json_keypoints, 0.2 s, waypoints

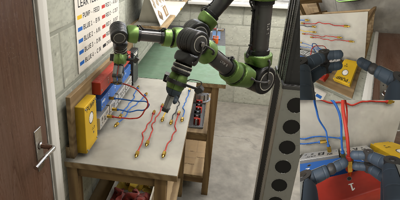R 612 23 1060, 0 26 -97, -8 96 26, 4, tips 0 -12 126, 12 9 131, -12 10 131. L 330 379 1143, 23 -38 -90, 17 92 -35, 24, tips 0 21 129, 12 -20 130, -12 -20 130. Base. Camera 184 1411 1614, 18 -90 -40, -98 -21 2
{"right": {"points": [612.1, -7.8, 1175.7, 612.7, 12.0, 1056.8, 610.7, 35.0, 1063.0], "thumb": [0.0, -11.7, 125.8], "index": [11.5, 8.7, 130.9], "middle": [-11.5, 10.1, 130.5]}, "left": {"points": [302.4, 424.5, 1250.9, 333.7, 399.4, 1135.7, 326.3, 358.9, 1150.9], "thumb": [0.0, 20.8, 129.1], "index": [11.5, -20.2, 130.4], "middle": [-11.5, -20.2, 130.1]}, "base": [0.0, 0.0, 0.000]}

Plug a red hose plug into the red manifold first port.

{"right": {"points": [617.7, -9.6, 1175.0, 618.2, 12.0, 1056.5, 616.7, 31.2, 1061.7], "thumb": [0.0, -3.2, 121.3], "index": [11.5, -0.2, 125.0], "middle": [-11.5, 0.4, 124.9]}, "left": {"points": [302.4, 424.7, 1250.9, 333.8, 399.7, 1135.7, 326.4, 359.0, 1150.9], "thumb": [0.0, 21.0, 128.5], "index": [11.5, -20.4, 129.9], "middle": [-11.5, -20.1, 130.2]}, "base": [0.1, 0.0, 0.000]}
